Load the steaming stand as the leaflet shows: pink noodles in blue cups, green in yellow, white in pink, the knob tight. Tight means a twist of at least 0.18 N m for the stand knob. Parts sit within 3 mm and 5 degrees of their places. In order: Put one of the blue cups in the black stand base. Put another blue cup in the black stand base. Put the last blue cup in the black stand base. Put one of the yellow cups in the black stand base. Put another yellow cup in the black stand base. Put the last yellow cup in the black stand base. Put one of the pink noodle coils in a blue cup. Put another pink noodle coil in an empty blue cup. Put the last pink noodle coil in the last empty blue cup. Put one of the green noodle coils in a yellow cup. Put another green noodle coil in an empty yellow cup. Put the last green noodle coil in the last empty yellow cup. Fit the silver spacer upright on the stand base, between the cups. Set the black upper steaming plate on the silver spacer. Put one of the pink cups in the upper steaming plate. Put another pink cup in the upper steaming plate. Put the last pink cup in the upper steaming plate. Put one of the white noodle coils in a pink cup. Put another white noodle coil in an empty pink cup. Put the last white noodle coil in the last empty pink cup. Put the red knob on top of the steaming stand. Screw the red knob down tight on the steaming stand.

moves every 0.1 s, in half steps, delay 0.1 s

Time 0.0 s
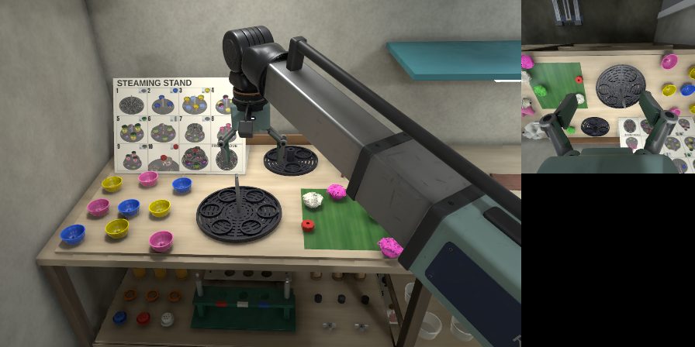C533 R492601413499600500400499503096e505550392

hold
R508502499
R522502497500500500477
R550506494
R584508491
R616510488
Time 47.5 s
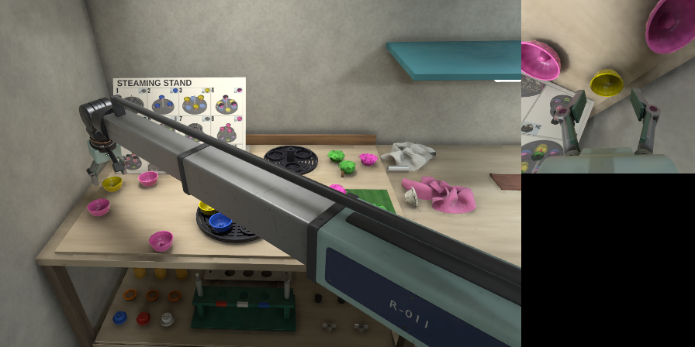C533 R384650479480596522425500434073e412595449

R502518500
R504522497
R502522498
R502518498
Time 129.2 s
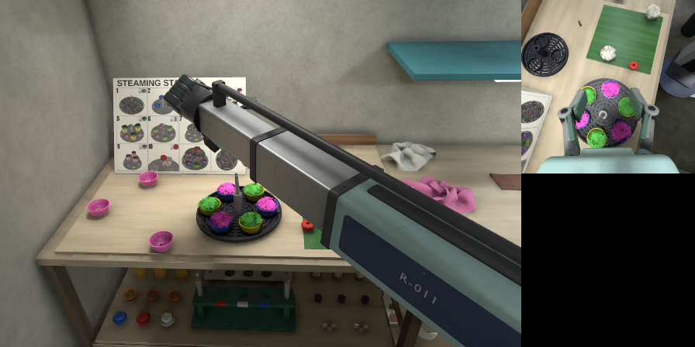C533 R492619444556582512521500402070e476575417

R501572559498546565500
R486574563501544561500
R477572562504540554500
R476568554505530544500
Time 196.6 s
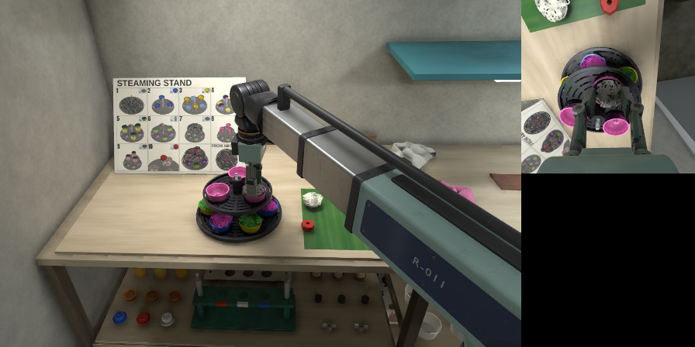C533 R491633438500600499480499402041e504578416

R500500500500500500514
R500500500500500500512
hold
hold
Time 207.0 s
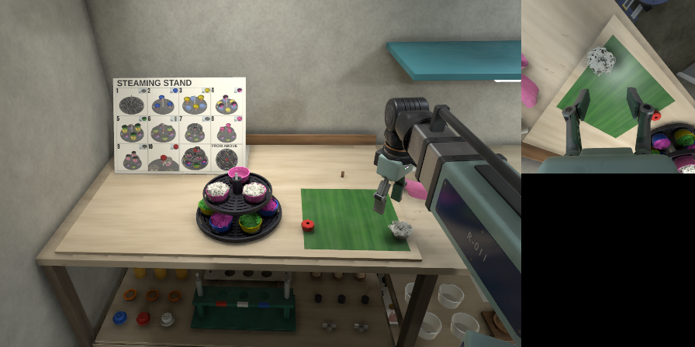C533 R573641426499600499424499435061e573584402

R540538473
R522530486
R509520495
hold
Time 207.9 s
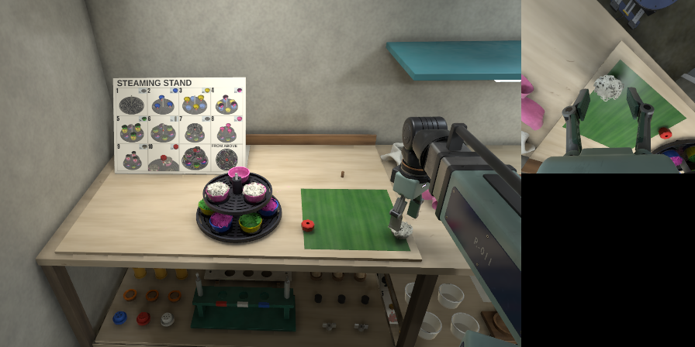C533 R581648421500600499422499438061e580591396

R500520502
R500522500
R500522500
R498516498
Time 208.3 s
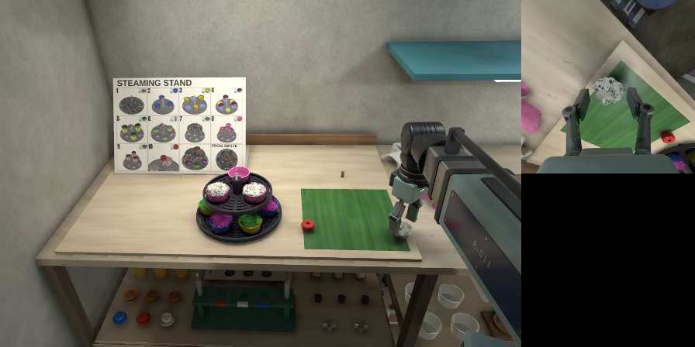C533 R580652421500600499422499438061e580593397

R498510498502500500475
R500506498
hold
R500502500
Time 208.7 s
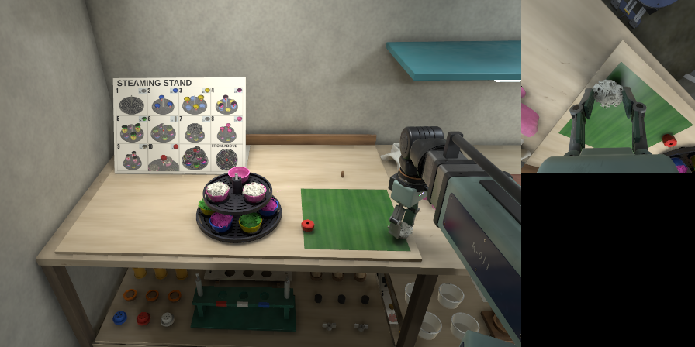C533 R580654421500600500422500438043e579595396

R500500500
R498490502
R491474505
R466452515
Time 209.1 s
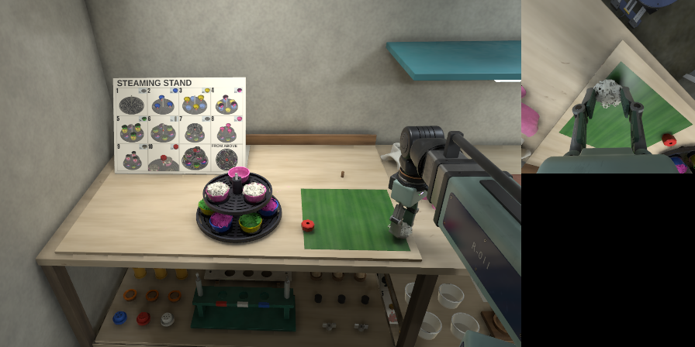C533 R580653421500600500422500438041e579595396

R433438527
R399434540
R374434550
R359442556498500502500
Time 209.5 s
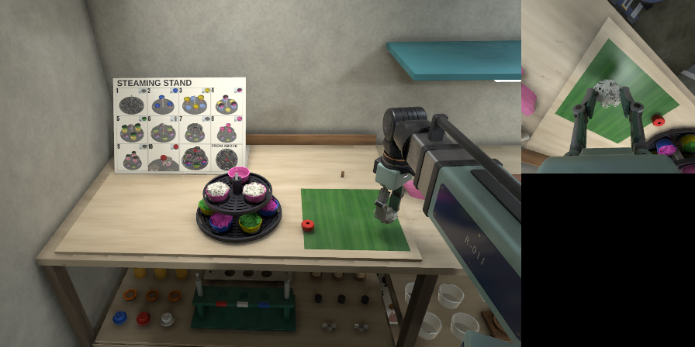C533 R568643426500600500422500438041e572587400

R353450557
R352454553
R352456551
R352456551
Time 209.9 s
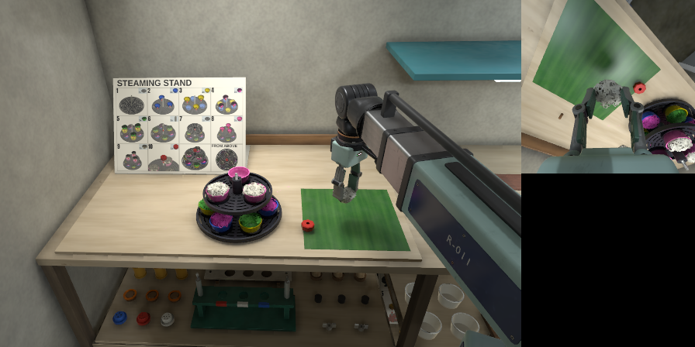C533 R544634435500600499422500438041e552580410

R353460557
R351462560
R348464562
R345468560
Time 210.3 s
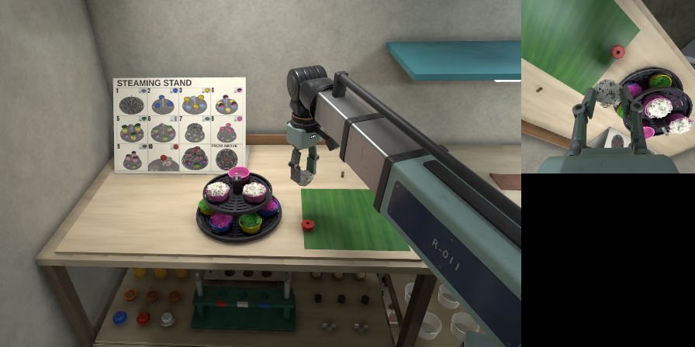C533 R519627445500600499422499438041e530573420

R347472560
R357484557
R371496553
R397514540
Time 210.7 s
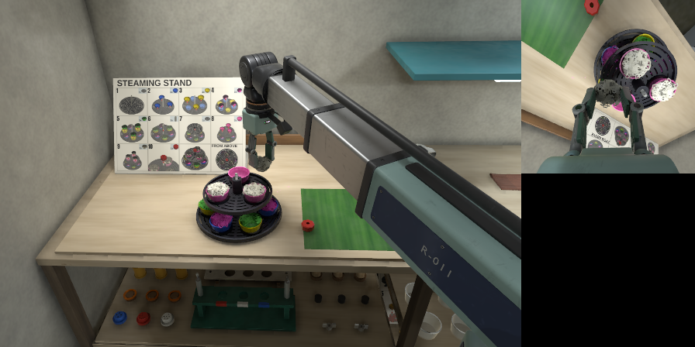C533 R493623454500600499422499438041e507569431

R423530528
R456536515
R479532505
R494520501
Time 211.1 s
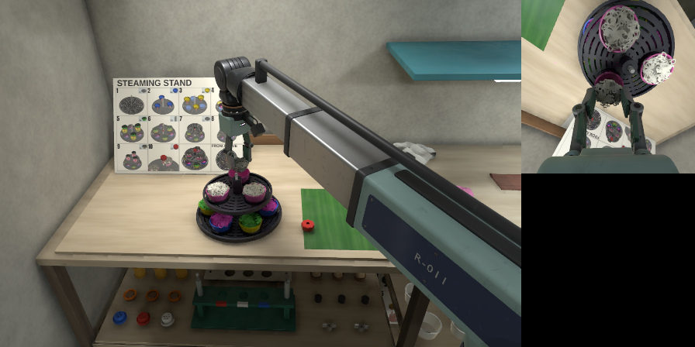C533 R481627459500600499422499438041e493572437

hold
hold
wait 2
R502502500
R502508500
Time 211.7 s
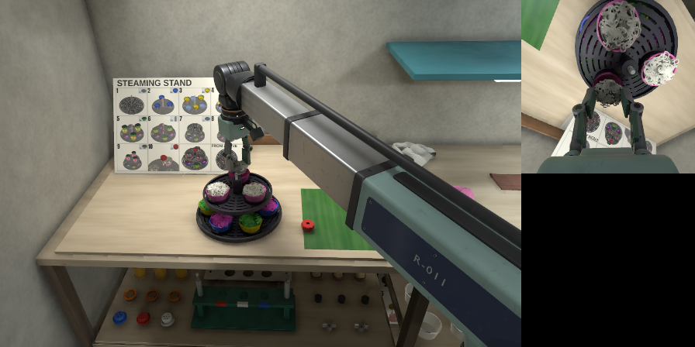C533 R480629459499600499422499438041e493574437

R502512500
R500514500
R500514500
R500512500
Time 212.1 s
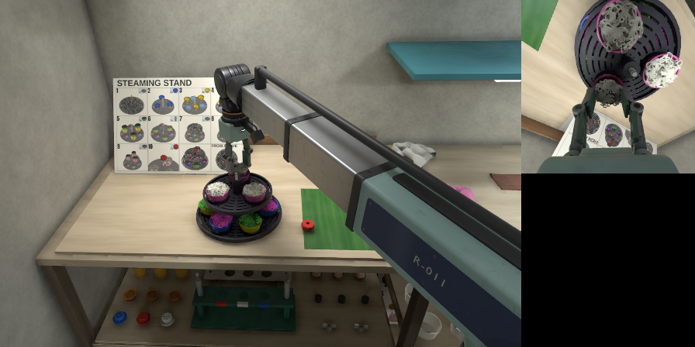C533 R481631459499600499422499438041e493576437

R500510500
R502508502
R502506502
R502504502
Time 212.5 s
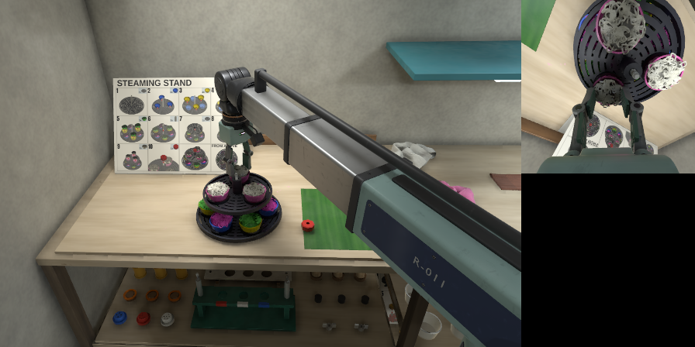C533 R481633459499600499422499438041e493577437

R500504502
hold
hold
hold
R500500500502500500514
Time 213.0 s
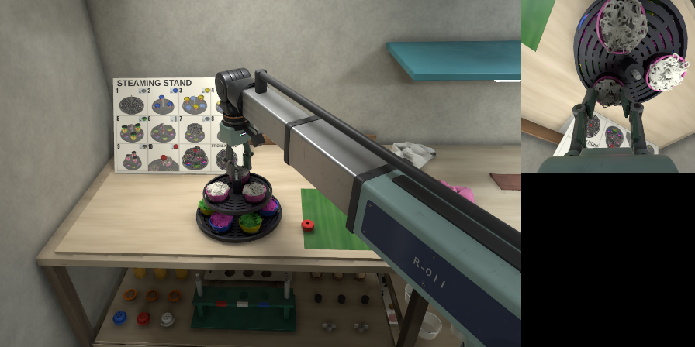C533 R481633459499600499422499438041e493578438

R500500500502500500512
hold
R500500500500500500500
hold
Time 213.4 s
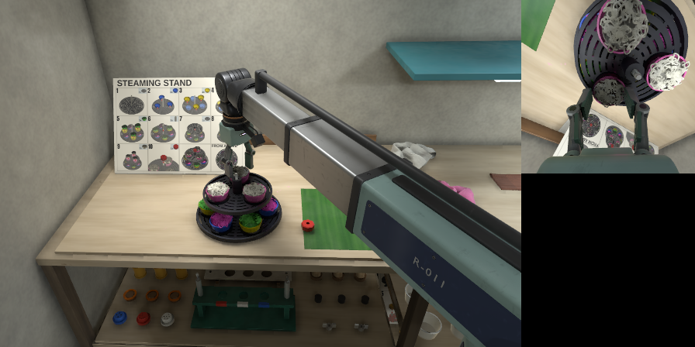C533 R481633459499600500422500438053e493578437

hold
R500496500
R500484500
R504468501
R514446500500498500500
R530440497500494500500
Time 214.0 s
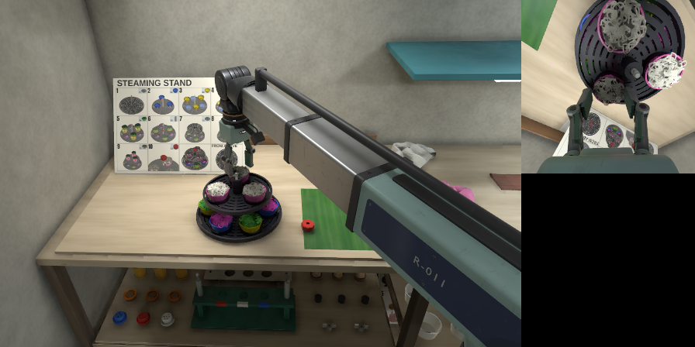C533 R481631459499600500422499438053e493576437

R551450490500488500500
R576476478500480500500
R599508462500474500500
R611536448500468500500
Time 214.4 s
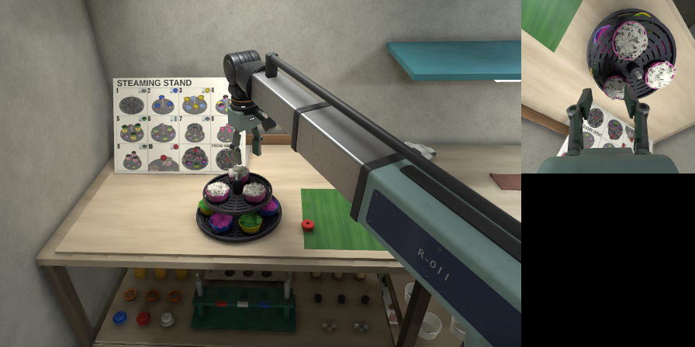C533 R488623458499600500426499433053e500569436

R613554436500466500500
R608564427500466498500
R599572418500468498500
R586576416500468498500
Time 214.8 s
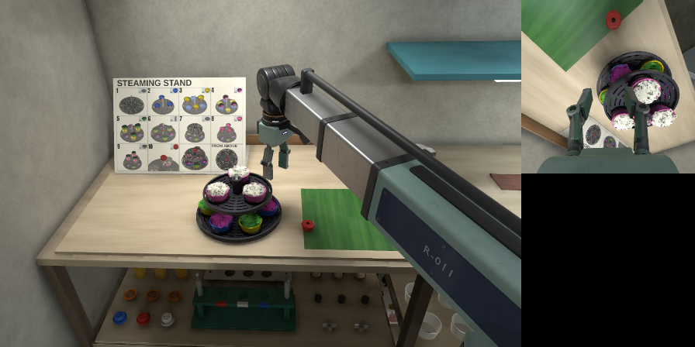C533 R507630448499600500440499420053e517575425

R572578418500470500500
R558572428500474500500
R543564441500482500500
R528554457500488500500
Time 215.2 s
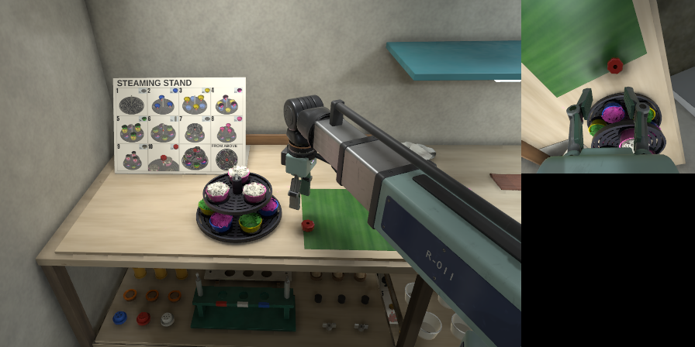C533 R521643435499600500455499411053e530586411

R515542477
R507528491
R502514498
hold
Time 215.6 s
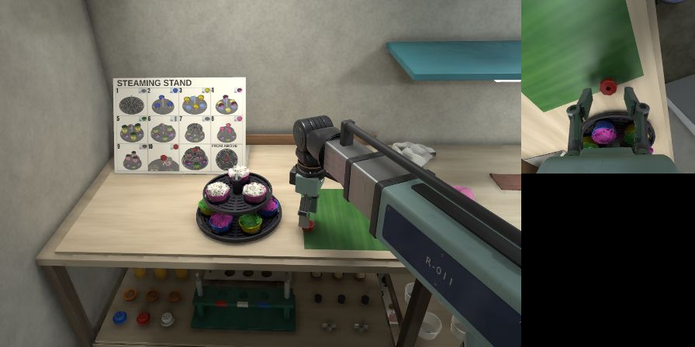C533 R524651429499600500459499409053e533593406

hold
R500502500
hold
hold
hold
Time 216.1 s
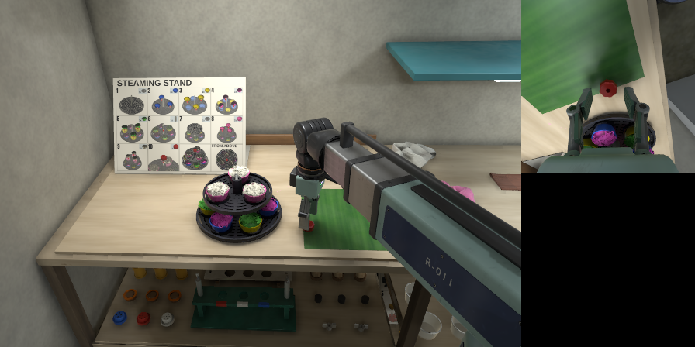C533 R524652429499600500459499409053e533594406

R500504500500512498500
R500510500500522498500
R500518498500528500500
R500522498500524500500
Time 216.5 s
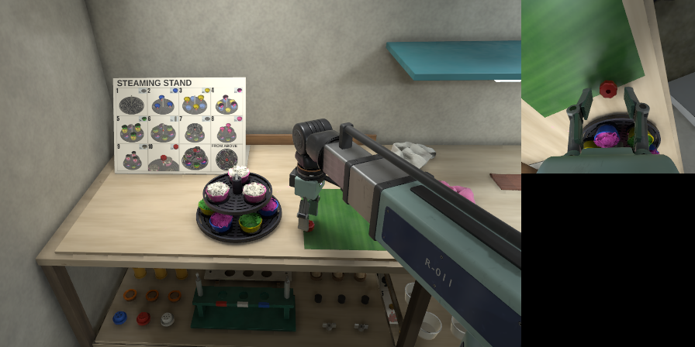C533 R524653429500600500453500412053e533594406

R500522498
R500522500500508500500
R500518500
R500514500
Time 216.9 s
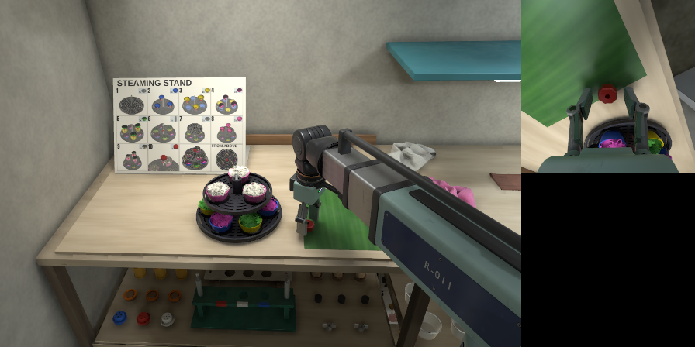C533 R524657429500600500445500417053e533597406

hold
hold
hold
R500500500500500500461
hold
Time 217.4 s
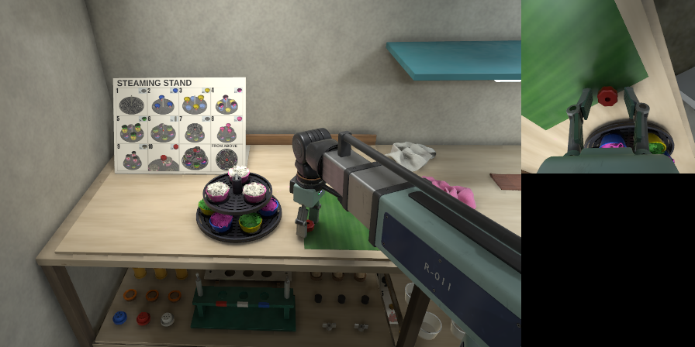C533 R524658429500600500445500417053e533599406

hold
hold
hold
hold
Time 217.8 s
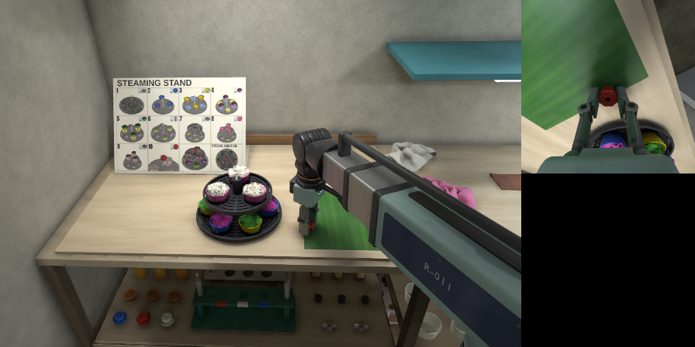C533 R524658429500600500445500417029e533599406

R500498500
R500488500
R500472502500498500500
R492446503500496500500
R483422507500490500500
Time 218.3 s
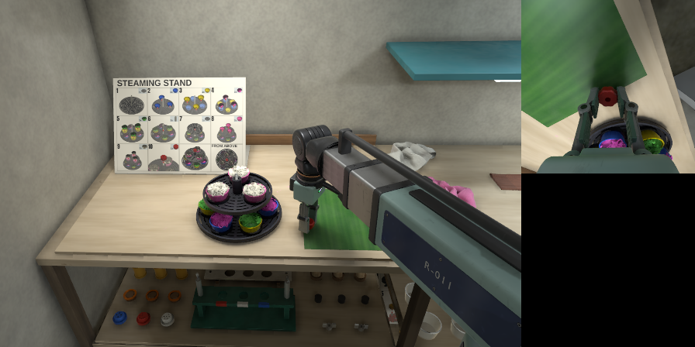C533 R524655429500600500445500416029e533597406

R466408513500472500500
R450406520500454500500
R435412526498438500500
R425418528498430500500
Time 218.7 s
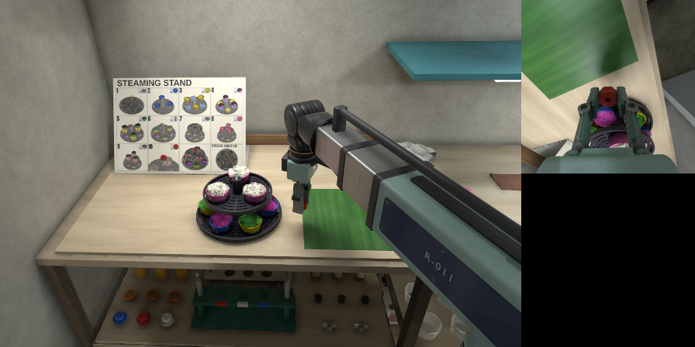C533 R518640431500600500460500408029e529586407

R418428531500424500500
R414438532500422500500
R414448532500422500500
R414452534500422500500
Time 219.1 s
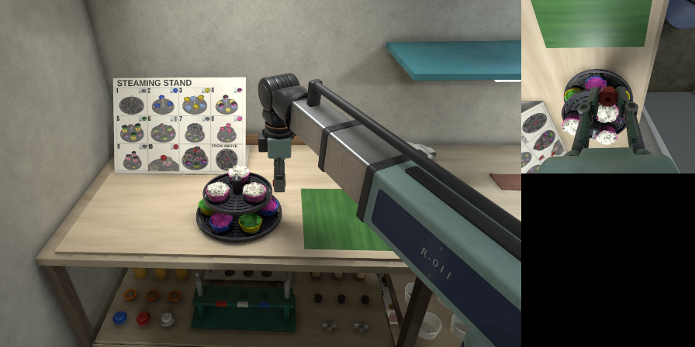C533 R505628436501600499503499400029e517575413

R416458533500422502500
R418464535500422502500
R424474532500426500500
R431484527500432500500
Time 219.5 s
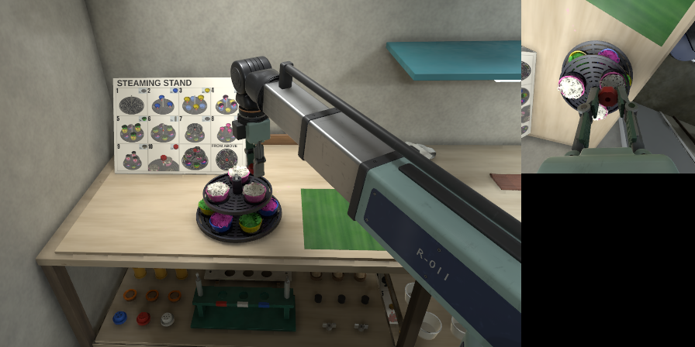C533 R491621442500600500547499412029e504568420

R445498521500444500500
R458508515500456500500
R473518508500474500500
R486520504
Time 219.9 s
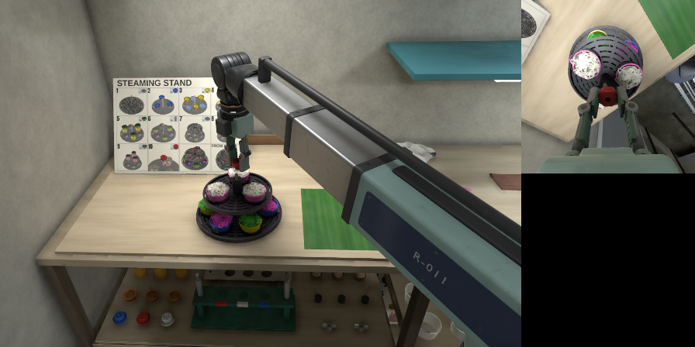C533 R481621445501600500573499431029e495567424

R496516501500496502500
hold
hold
hold
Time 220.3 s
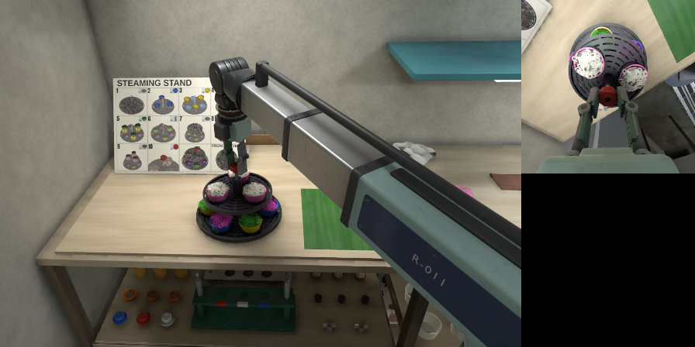C533 R480623445500600500575500434029e493569424

hold
R498504500
R498508498
R498510498
R498510498
R498508500
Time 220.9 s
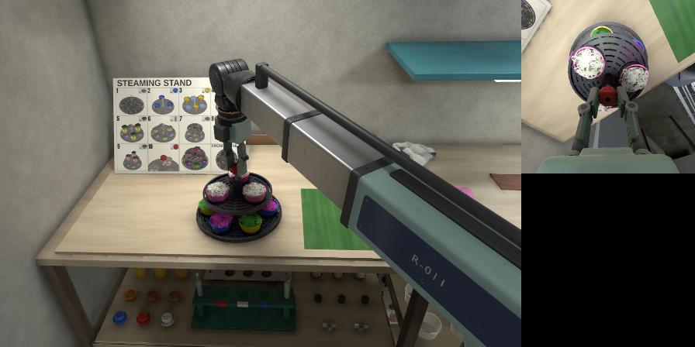C533 R480624445500600500575500434029e493570424

hold
R498502500
R500500498
R502500498
hold
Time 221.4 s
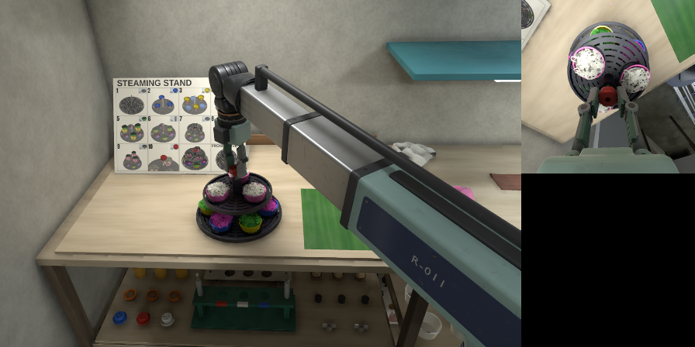C533 R480625445500600500575500434029e493571424

R504500499
R502500502
hold
R498502502
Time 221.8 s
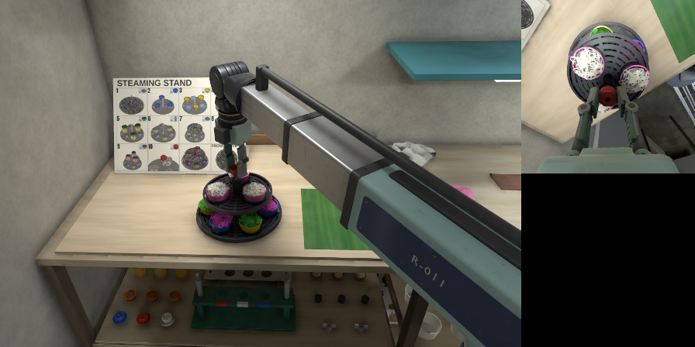C533 R480625445500600500575500434029e493571424

R498504502
R498506500
R500508498
R500510498
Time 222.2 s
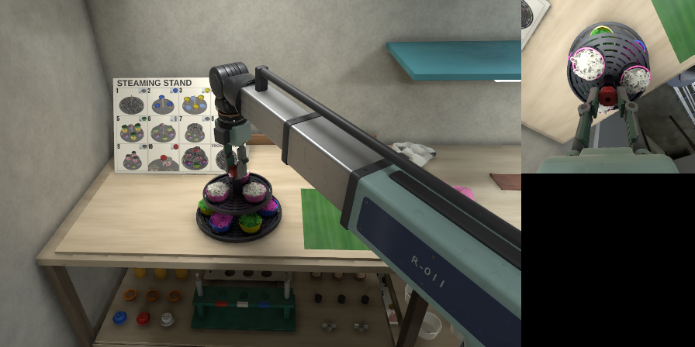C533 R480626446500600500575500434029e493571424

R500510500
R500508500
hold
R500504500
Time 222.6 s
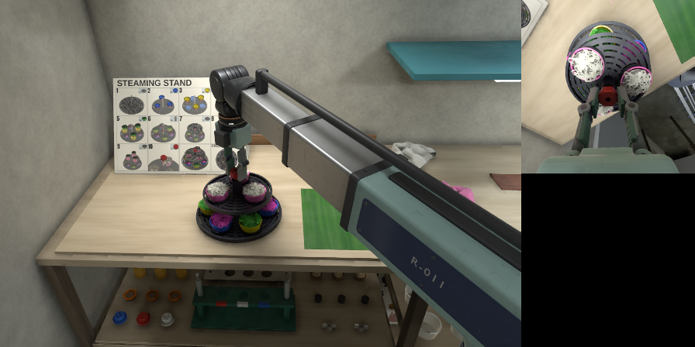C533 R480627445500600500575500434029e493573424

hold
hold
R500504500500500500515
R500502500
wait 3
